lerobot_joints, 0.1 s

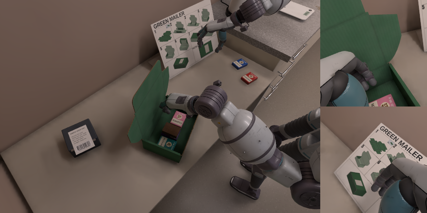R joints 71 44 -84 123 26 -72 74, 587 -35 963, 8 7 -99, 97 20 9, 67, tips 21 14 153, 30 102 155, 5 102 155. L joints 2 17 16 125 26 -81 13, 514 359 897, 6 -20 -98, -98 -20 -1, 67, tips 22 -12 153, 30 -99 154, 6 -99 154. Torso joints 555. Base. Camera 284 819 1628, 34 -48 -81, -81 -59 0
{"right_j1.pos": 71.4, "right_j2.pos": 44.1, "right_j3.pos": -84.2, "right_j4.pos": 123.4, "right_j5.pos": 25.7, "right_j6.pos": -71.7, "right_j7.pos": 74.2, "right_grip.pos": 57, "right_thumb_x.pos": 21.4, "right_thumb_y.pos": 14.1, "right_thumb_z.pos": 153.2, "right_index_x.pos": 29.8, "right_index_y.pos": 101.6, "right_index_z.pos": 154.6, "right_middle_x.pos": 5.5, "right_middle_y.pos": 101.9, "right_middle_z.pos": 154.8, "left_j1.pos": 2.2, "left_j2.pos": 17.5, "left_j3.pos": 16.4, "left_j4.pos": 125.2, "left_j5.pos": 26.0, "left_j6.pos": -81.2, "left_j7.pos": 13.3, "left_grip.pos": 56, "left_thumb_x.pos": 21.5, "left_thumb_y.pos": -12.2, "left_thumb_z.pos": 153.3, "left_index_x.pos": 30.2, "left_index_y.pos": -99.0, "left_index_z.pos": 154.5, "left_middle_x.pos": 6.4, "left_middle_y.pos": -99.3, "left_middle_z.pos": 154.0, "t1.pos": 554.9, "forward.pos": 0.0, "left.pos": 0.0, "turn_left.pos": 0.0}

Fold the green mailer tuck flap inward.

{"right_j1.pos": 71.6, "right_j2.pos": 37.9, "right_j3.pos": -84.3, "right_j4.pos": 119.4, "right_j5.pos": 24.4, "right_j6.pos": -72.7, "right_j7.pos": 75.3, "right_grip.pos": 56, "right_thumb_x.pos": 20.6, "right_thumb_y.pos": 14.3, "right_thumb_z.pos": 153.2, "right_index_x.pos": 29.8, "right_index_y.pos": 101.6, "right_index_z.pos": 154.7, "right_middle_x.pos": 5.5, "right_middle_y.pos": 102.0, "right_middle_z.pos": 154.8, "left_j1.pos": 3.6, "left_j2.pos": 21.6, "left_j3.pos": 18.5, "left_j4.pos": 125.6, "left_j5.pos": 32.9, "left_j6.pos": -84.9, "left_j7.pos": 10.3, "left_grip.pos": 61, "left_thumb_x.pos": 21.5, "left_thumb_y.pos": -11.2, "left_thumb_z.pos": 153.3, "left_index_x.pos": 30.1, "left_index_y.pos": -103.7, "left_index_z.pos": 154.4, "left_middle_x.pos": 6.4, "left_middle_y.pos": -104.0, "left_middle_z.pos": 154.7, "t1.pos": 553.8, "forward.pos": 0.0, "left.pos": -0.1, "turn_left.pos": 0.0}
